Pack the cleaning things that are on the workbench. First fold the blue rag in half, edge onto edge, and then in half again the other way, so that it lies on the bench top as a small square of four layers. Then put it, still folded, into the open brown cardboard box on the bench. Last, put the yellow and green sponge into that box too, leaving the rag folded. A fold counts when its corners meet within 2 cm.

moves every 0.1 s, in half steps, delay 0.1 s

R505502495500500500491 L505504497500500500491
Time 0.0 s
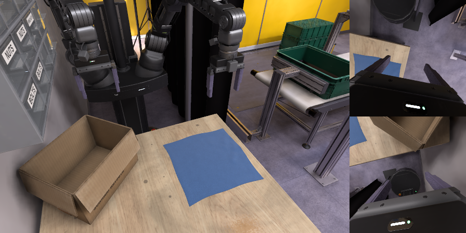C538 R429605422500600500406500465110e388523488 L546614432500600500594500534110e509538503

R516500493500508500500 L504506493500508500500
R537506489500520500473 L503510486500520500473
R559512484500532502500 L504518480500530500500
R574514481500542502460 L503522474502540500468
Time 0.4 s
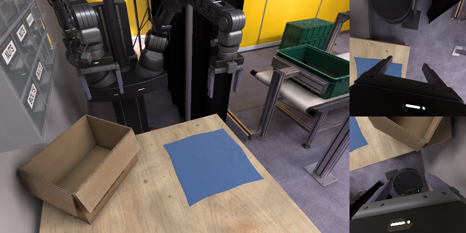C538 R434607421500600501403501475104e392523488 L545616431500600499597500524093e509538502

R582516481500548500467 L502522472502548500500
R588516480498550500460 L500524471500550500468
R588516480498552500467 L500524471500550500500
R588516480498552500462 L502526472500550500472
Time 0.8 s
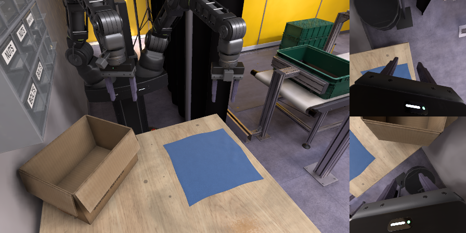C538 R452611418499600501401499512068e410528485 L545620425500600500599500487057e511542498

R585522475498550500500 L500526469500550500500
R580528468498550498500 L502526472500550500500
R570536460497552497500 L501528474498550500500
R560544449497552497500 L500530473498550500500
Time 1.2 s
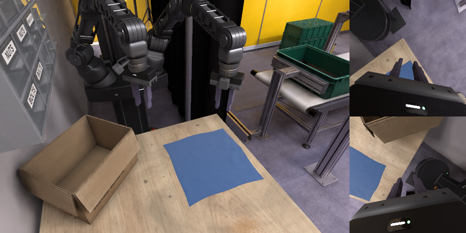C538 R470616414500600501413500550034e426538481 L545626420500600500586500450034e513547493

R554550440497550495500 L500530473500548500500
R551556433495550495500 L501532474500548498500
R549556433495550495500 L503532474498550498500
R549554435495550495500 L501532476498548500500
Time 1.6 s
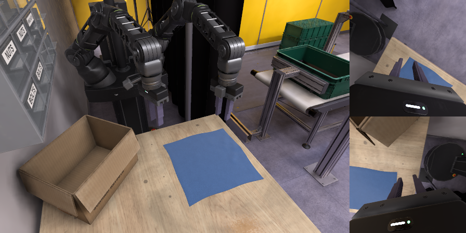C538 R481628402502600499439502579034e437551472 L544632415500600500561499421034e514552490

R543546440495544495500 L501528478498542500500
R538538447495534495500 L502524480498534500500
R526524463497522497500 L503514486500520500500
L504508493500508500500
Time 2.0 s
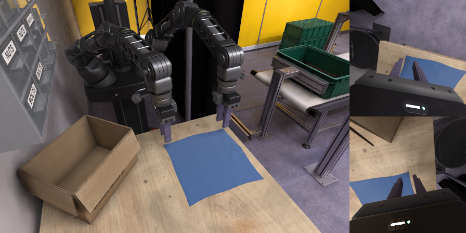C538 R489638392504600496465505594034e441567462 L544637411500600498535498406034e516555487

R509500488
hold
hold
R508508491 L505510495
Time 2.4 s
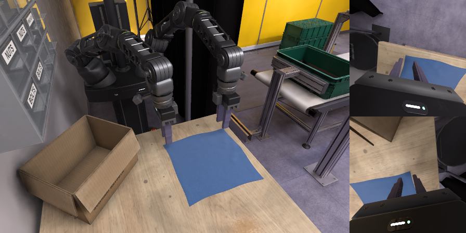C538 R490638392504600495467506594034e441569461 L544638411501600498533498406034e516556487

R508520491502500502500 L505520497
R508528491503502503500 L507530497
R508530491 L507534495500502500500
R510528492502500502500 L505530495
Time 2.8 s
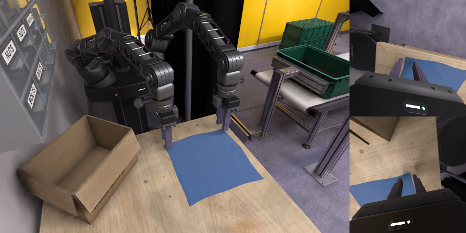C538 R490641391503600496468505595034e441572460 L544641411501600498533498406034e517557487

R510522492502500502500 L505524495
R508518491 L505520495
R508514491 L503516497
R508508491 L503510497
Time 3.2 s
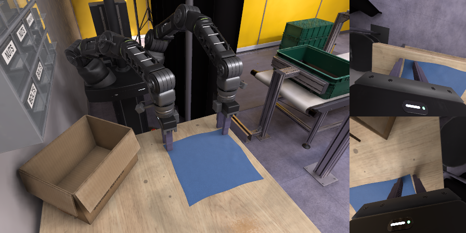C538 R490646391502600497468504595034e442574459 L544646411501600498532498405034e517558486

R508508491
hold
hold
R509508488502500500492 L504508493502500500492
R509508486502500500483 L504508491502500500483
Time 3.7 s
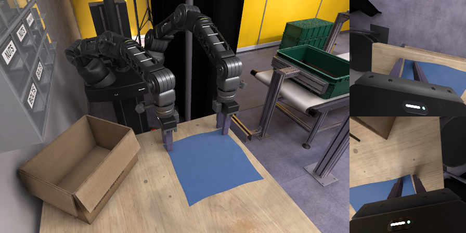C538 R490646392502600497468504595034e442575459 L544646411501600497532497405034e517558486

R510508482 L506508489
R512508480500500500475 L507508487502500502477
R512508484 L506508489
R512508484500500502492 L506510491502500500493
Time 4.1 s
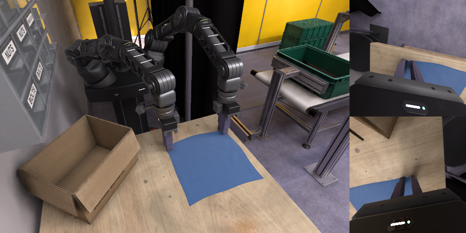C538 R490646390502600497468504595022e441577457 L545646410501600498532497405019e517560485

R510508484500500502495 L506510491
R510508482 L506510491502500500495
R512508482 L506510489
hold
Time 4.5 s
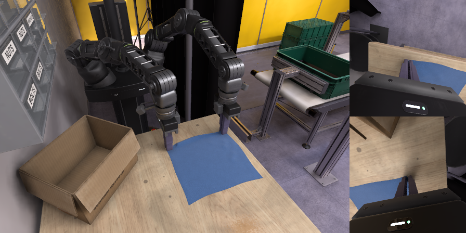C538 R491646389502600496467504594008e441580455 L545646408501600498532498405002e517562483

R510508484500502500500 L506510491
R510508484
R510508484500500500500 L506510493
R512506484 L508508491
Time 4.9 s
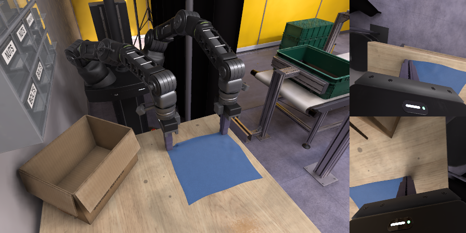C538 R491646388503600496468505595002e440581454 L545646408501600498532498405002e517563483

R511494488500500500500 L508496493
R508482490 L505482497502500500500
R510472492498500498500 L504472501
R509470494 L504472499502500500500
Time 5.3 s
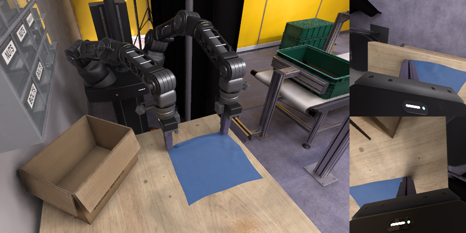C538 R491645388503600496468505595002e440579455 L545644407500600499532499405002e517563483

R508482493 L503486497
L503500495
hold
R510502490
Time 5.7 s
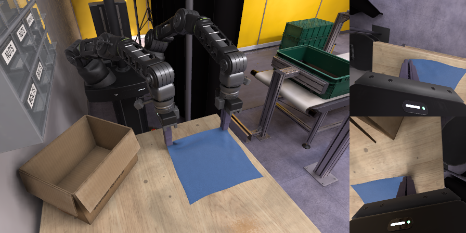C538 R491640389504600495468506595002e440575456 L545640408500600500532499405002e517562483

hold
hold
R510502490 L506504493
R513504488 L508506491
hold
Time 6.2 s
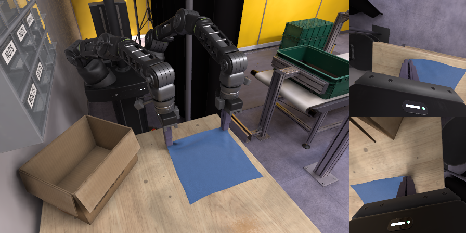C538 R491641389504600495468506595002e440575456 L545640408500600500532499405002e517562483

R511502488
hold
hold
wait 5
R503500505502500500500 L500504510503500503500
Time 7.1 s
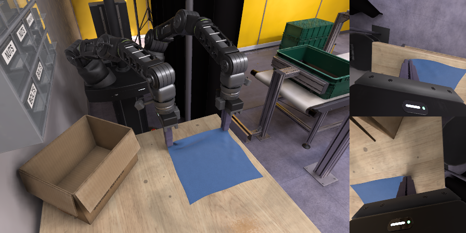C538 R491641388504600495468506595002e440576456 L546641407500600500532499405002e517563483

R497500524503500503500 L492502527507500504500
R491500541505500503500 L487500542511500504500
R483500552507500504500 L483502554513500505500
R480500557507500506500e498420567 L480502557513500505500
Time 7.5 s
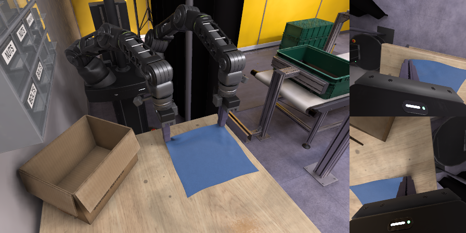C538 R489641395503600498468503595002e441568462 L543640414498600504532505405002e517559485

R481500559507500506500e495428564 L479500559515500505500
R481500559509500506500e488434559 L481500561517500506500
R480500557509500506500 L479502559515500505500
R480500557509500506500 L480502557515500505500
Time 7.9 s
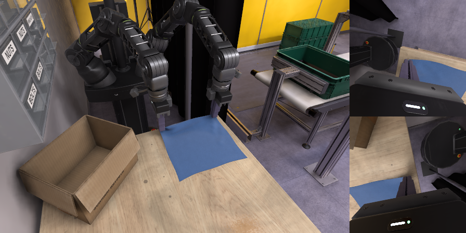C538 R483640410500600504468496595002e442557473 L537640429494599516532517407002e516551491

R482500555507500504500 L482500555515500505500
R487500544505500503500 L486500546511500504500
R489500532505500503500 L489502532509500504500
R497502516 L495504515
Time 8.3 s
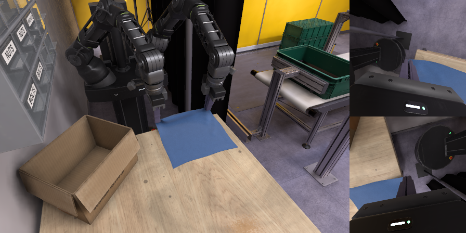C538 R478640421498600508468492594002e440549481 L533639440491597524531525408002e516546496

R502502502502500502500
R505502497 L505502497
R505502495
hold
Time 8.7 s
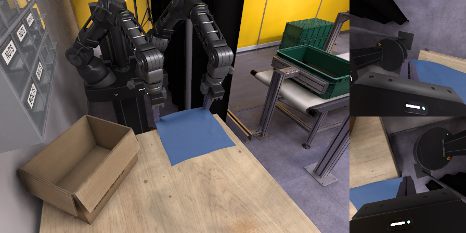C538 R477640424497600509468490594002e439548483 L532639443490596526531528409002e516546497

hold
R505500495
R506500493
hold
hold
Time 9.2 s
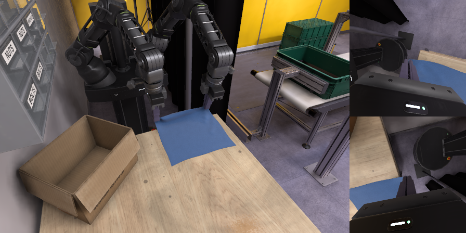C538 R477639423497599509468490594002e439549482 L532639443490596526531528409002e516546497

hold
R510490482498500500500 L508492481495498497500
R516478463496498499500 L516480464489498496500
R521470447494498499500 L521470449485498495500
R527466438493498496500 L525466438483498494500
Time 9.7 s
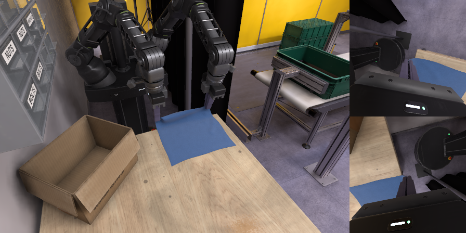C538 R479637420497600508467492594002e439550480 L533637439492597522532523408002e515545497

R531466429489498494500 L527468430481498494500
R533474423487500493500 L530478427479500493500
R533492423487500493500 L530496425481500494500
R535510424488500491500 L530512427485500495500
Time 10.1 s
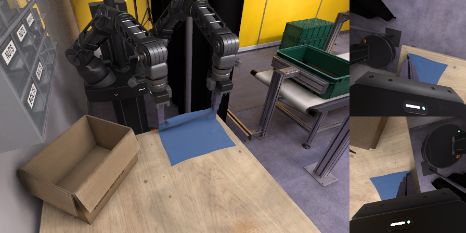C538 R484629406501600501466500594002e440555472 L539630425497600507534508406002e515547495

R535528424488500491500 L529530429489500496500
R532538425488500491500 L529542432493500496500
R531544431488500491500 L526546436493500496500
R530542435488500491500 L523544439491500496500
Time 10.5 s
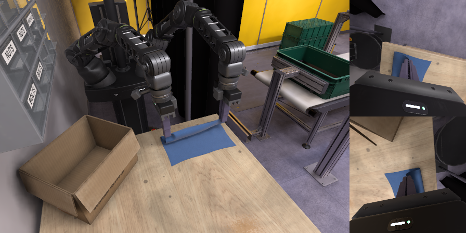C538 R491634391507599492466510594002e440566462 L545635411500600499534499406002e516557486

R527536442488500489500 L522536445491500496500
R525528448488500489500 L521530451491500494500
R521520457490500492500 L518522461493500494500
R517514467493500494528 L514516470493500496528
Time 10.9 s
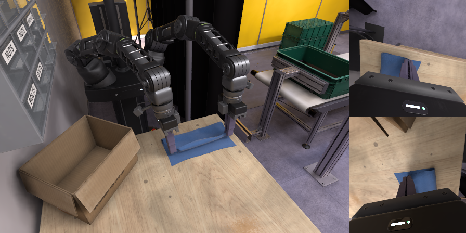C538 R495642380515598484467520592002e440573457 L549642400503600493534492406002e517568479

R513506478 L510508480
R509500486498500500500
R508500490 L506500493
R508498491 L506500493
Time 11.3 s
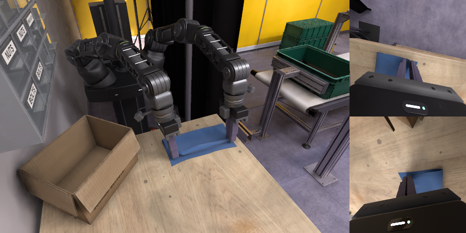C538 R496644376517597481468524592002e440575456 L550644396505599490534489406018e517570478

hold
hold
hold
hold
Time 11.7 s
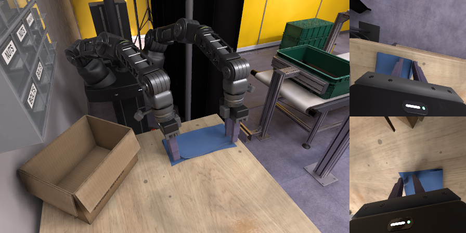C538 R496643377517597481468524591030e440574456 L550644396505599490533489406030e517570478

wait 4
R508504493
hold
hold
hold
R510494480493500496500e503456525 L508502481494500499500
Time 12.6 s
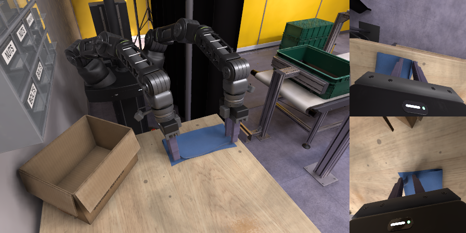C538 R496644377517597481468524591030e440574457 L550644397505599490533489406030e517570478

R515488466487500493500 L512500470489500496500
R515492460483502492500 L516502464483498492500
R515502460479502492500 L517502461477498491500
R516504463478500489500 L514502462477500491500
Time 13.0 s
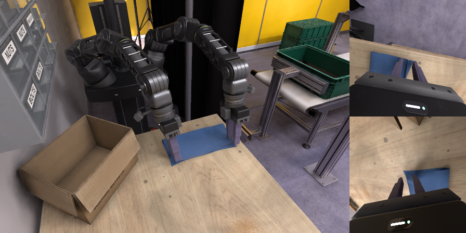C538 R498642372522594473469533589030e441572459 L552643392509598482534480408030e517568480

R515498466482498490500 L513498466481498494500
R508482479495498497500 L507486477492488500500
R502466498509498504500 L499472487505478507500
R492456521516494510500 L482470490509464514500
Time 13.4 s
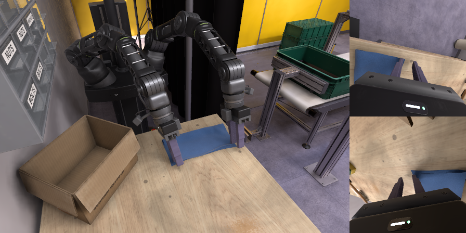C538 R500640367528589463471544585030e441568461 L554642387514595470536467413030e517564482

R482454539519488514500 L470474489509454516500
R473458560519484516500 L461484492505448515500
R464466574518482520500 L455492492503446515500
R461468580518480522500 L450496494501446515500
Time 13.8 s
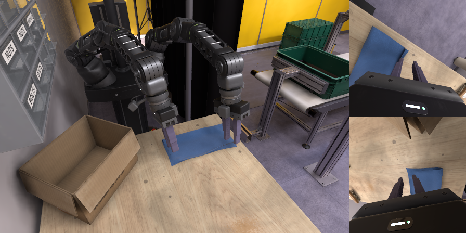C538 R496631374522594475462532587030e438564461 L548636386511597478562476425030e512568476

R457470579518478520503 L451496492501446515500
R447474575517476518500 L449496491501446515500
R440476573513474517507 L447498491501446515500
R431480567509472514500e451416565 L440498493501448515500
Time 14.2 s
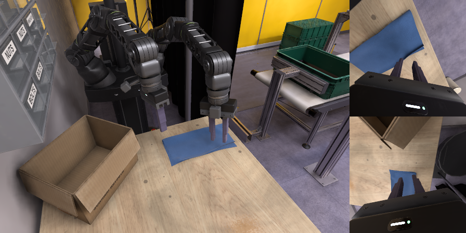C538 R483623394510599490443514581030e435551470 L534634385508598483592486463030e506566475

R423484563508468510512e439418565 L432500494501450515503
R420484561507468508500 L418500493502454511500e441456506
R418486560507468508505 L404504492504458509506
R418488558507468508500 L400506491504460509500
